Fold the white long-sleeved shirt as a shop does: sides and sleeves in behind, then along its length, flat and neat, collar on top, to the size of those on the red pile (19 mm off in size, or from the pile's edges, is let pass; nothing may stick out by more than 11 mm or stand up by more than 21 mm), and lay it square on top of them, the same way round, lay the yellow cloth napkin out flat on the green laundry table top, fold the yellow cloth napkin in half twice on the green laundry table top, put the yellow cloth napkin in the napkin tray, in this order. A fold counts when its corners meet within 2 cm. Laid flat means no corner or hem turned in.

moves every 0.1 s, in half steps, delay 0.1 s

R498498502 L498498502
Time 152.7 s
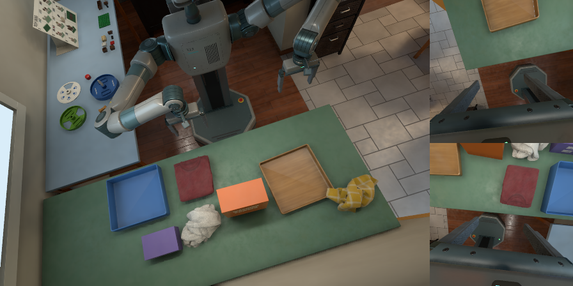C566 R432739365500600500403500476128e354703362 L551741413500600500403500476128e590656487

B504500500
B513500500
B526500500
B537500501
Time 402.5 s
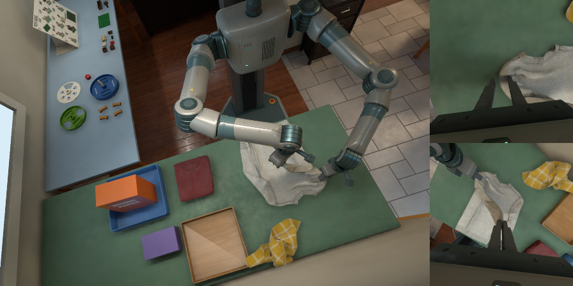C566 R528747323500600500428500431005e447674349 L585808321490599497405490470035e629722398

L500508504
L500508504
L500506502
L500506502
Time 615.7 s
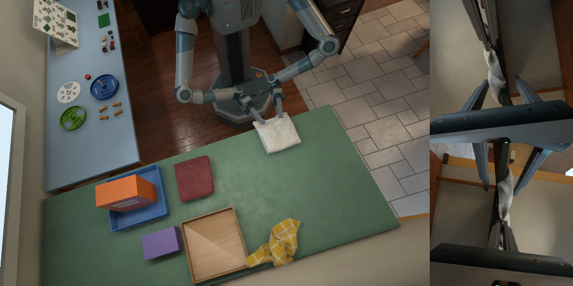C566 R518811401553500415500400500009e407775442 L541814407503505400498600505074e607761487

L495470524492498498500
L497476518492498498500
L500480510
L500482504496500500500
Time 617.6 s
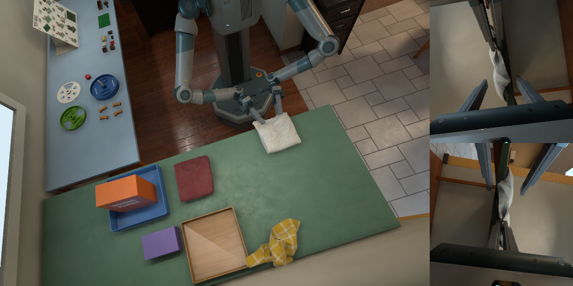C566 R518811401553500415500400500009e407775442 L541811409504500400499600500080e607762487

hold
hold
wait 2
L500498502500500500486
L498498500
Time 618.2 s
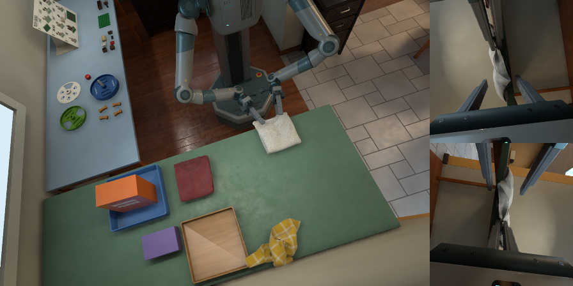C566 R518811401553500415500400500009e407775442 L541811409504500400499600500080e607762487

hold
hold
hold
L498498502500500500486
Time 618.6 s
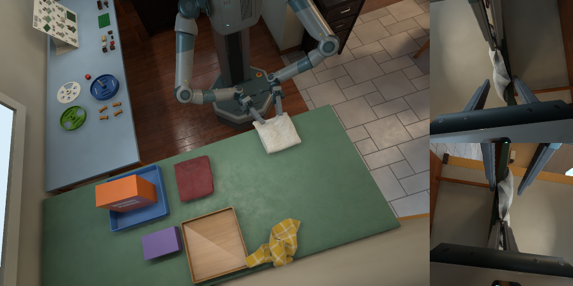C566 R518811401553500415500400500009e407775442 L541811409504500400499600500066e607762487

hold
hold
hold
L500498502498500500486
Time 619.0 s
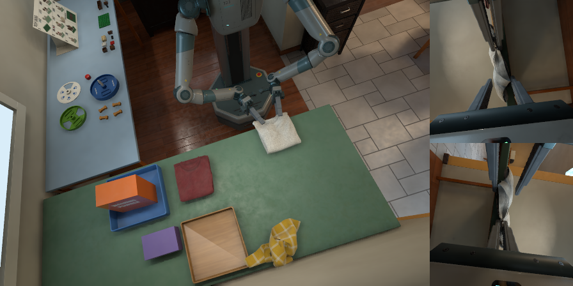C566 R518811401553500415500400500009e407775442 L541811409504500400499600500052e607762487

hold
hold
hold
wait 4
L500498500500500500490
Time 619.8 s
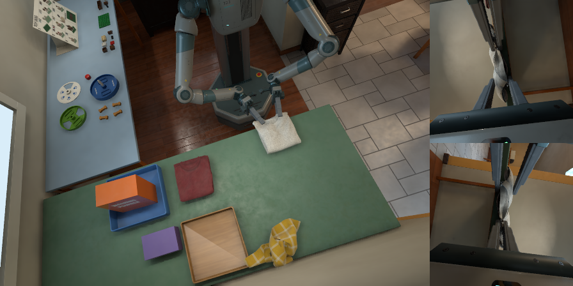C566 R518811401553500415500400500009e407775442 L541811409504499400499600499038e606762487

L500498500500500500490
L500498502500500500490
L500498502
L500498502500500500503
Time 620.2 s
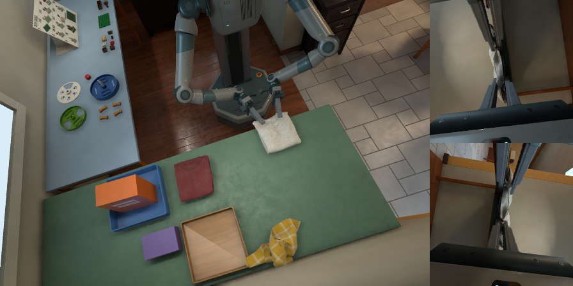C566 R518811401553500415500400500009e407775442 L541811409504499400499600499021e606762487

hold
L500498502500500500490
L500498502500500500490
L500498502500500500494
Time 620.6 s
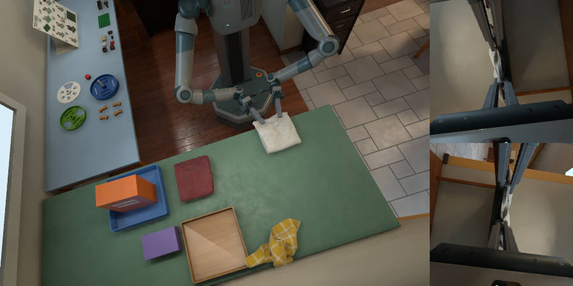C566 R518811401553500415500400500009e407775442 L541811409504499400499600499015e606762487

hold
hold
hold
L500500502500500500495
hold
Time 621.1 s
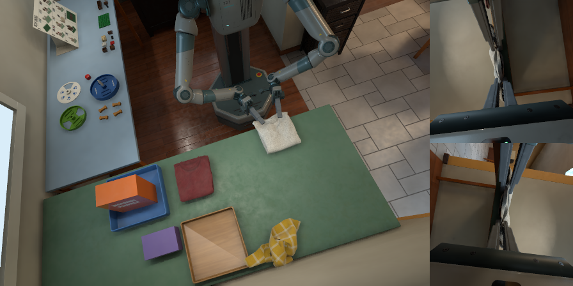C566 R518811401553500415500400500009e407775442 L541811409504499400499600499009e607762487

L500500502500500500495
L500498502500500500495
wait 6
R498498510 L498498508
R495498516 L497498514
R493496522 L493498520
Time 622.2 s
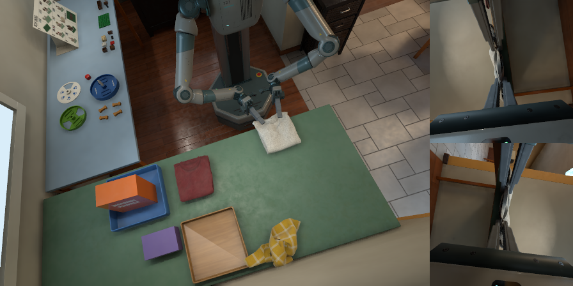C566 R517811402553500415500400500009e407775442 L541811409504499400499600499009e607762488

R491496524 L493498524
R491496524 L493498526
R493496522 L493496526e503514514
R495494522 L493496524e505518520
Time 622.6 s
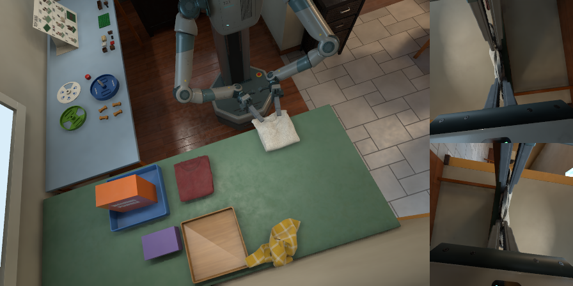C566 R516810405553500415500400500009e405776443 L540811412504499400499600499009e607764489

R495496522 L493494522
R495496516 L495496516e503512516
hold
hold
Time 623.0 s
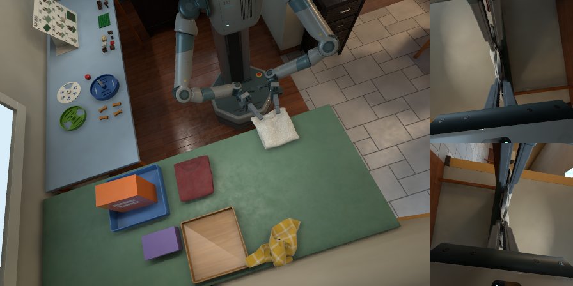C566 R515810408553500415500400500009e405777444 L539810416504500400499600500009e608766492

hold
hold
hold
R498496502500500500531
R498492502500500500540
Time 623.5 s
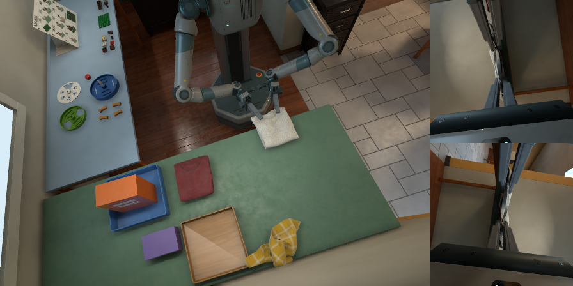C566 R515810409553500415500400500009e405777444 L539810416504499400499600499009e608767492

R498492502500500500537
R500492498
R503496486
R505496472e507486486
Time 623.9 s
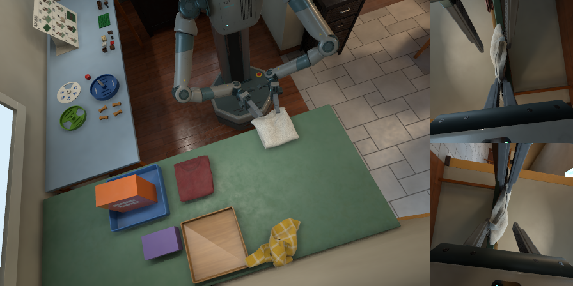C566 R515809409553500415500400500066e404776444 L539810416504499400499600499009e608767492

R508498460
R508496458
R505496470 L500498502
hold
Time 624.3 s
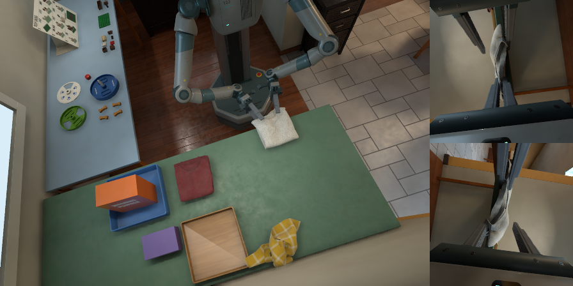C566 R516809403553500415500400500066e405774442 L539810416504499400499600499009e608766492

R500498498
hold
hold
R500500500500500500478
R502502502500500500460
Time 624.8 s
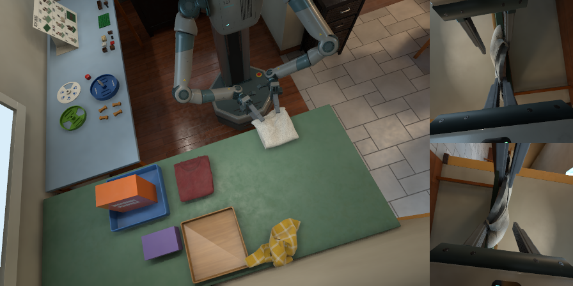C566 R517809401553500415500400500066e405773441 L539810416504499400499600499009e608766493

R502502502500500500460
R502502502500500500490
R500500502500500500493
R500500502498500500490
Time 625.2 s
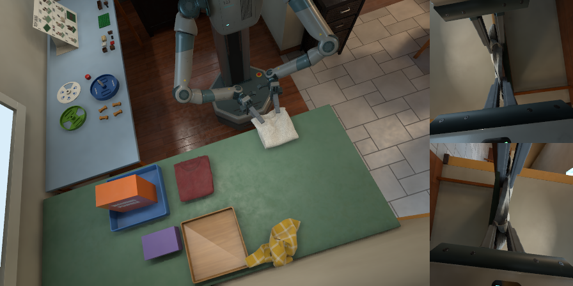C566 R517809401553500415500400500024e406774441 L539810416504499400499600499009e608766492

R498500502498500500490
R498502502500500500492
R498500502500500500493
R498500502500500500493
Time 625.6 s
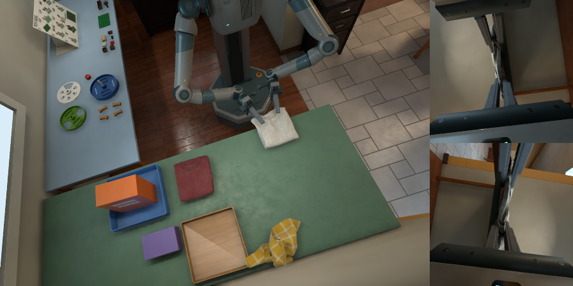C566 R517810401553500415500400500014e406774442 L539810416504499400499600499009e608766492

R498498502500500500494
hold
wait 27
R500494502502500500500 L498492502504500500500
R502490502506500502500 L498484502508500502500
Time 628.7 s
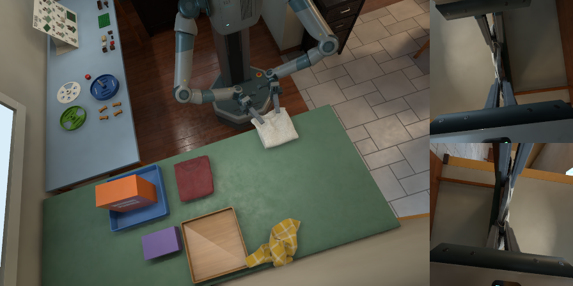C566 R517810401553500415500400500013e405774442 L539810416504499400499600499009e608766492

R500480500514500505500 L500472500514498505500
R498472500520500507500e489464476 L502464498520498507500
R496464500526500507500 L500458496524500507500
R498460498528500509500 L500456494526500507500
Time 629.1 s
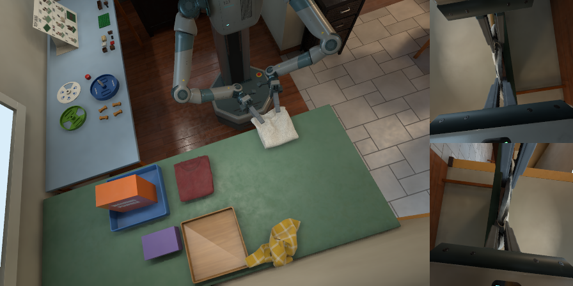C566 R517807401553507416502400493013e404771440 L539807416505507400497600507009e610763492

R500460498528500509500 L498456496526500509500
R502460498528500509500 L500454496526500509500e525442481
R504464498528500509500 L502454494528500509500
R506464494528500509500 L502454492528500509500
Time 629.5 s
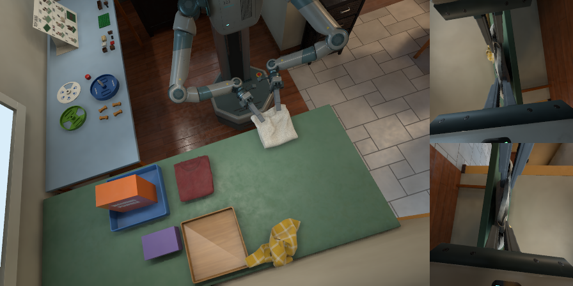C566 R517801400552524418507403476013e402763435 L539799415504523403492597523009e615754490

R506462490528500509500 L500456490530500509500
R504460488528500509500e505432464 L502454488528500509500
R503460486530500509500 L505454484528500509500
R503462484530500509500 L505456484528500509500
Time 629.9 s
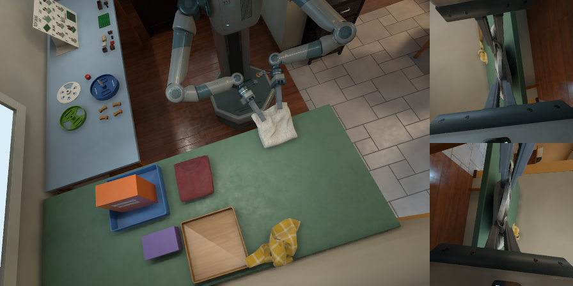C566 R518795398551540423512409461013e403754429 L539792413502539408487591539009e619743486

R505466482530500509500 L505458484530500509500
R505468484528500509500 L505458484530500509500
R505466484528500509500 L507458480528500509500
R507466484528500509500 L509462476528500509500e510418488
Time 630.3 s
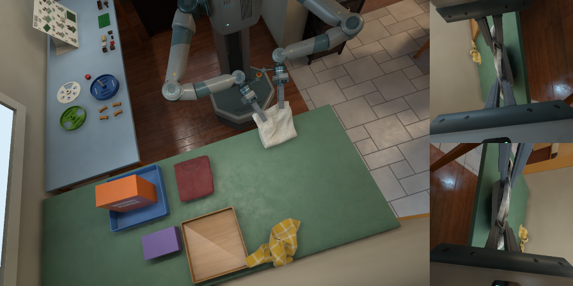C566 R518789395548555432517418446012e404742424 L540785409500554416483583554009e621730484

R509466480530500509500e513430476 L509462472528500509500
R511466480530500509500 L511462468530500509500
R507466476528500509500 L509462468530500509500
R505468476528500509500 L509464468530500509500
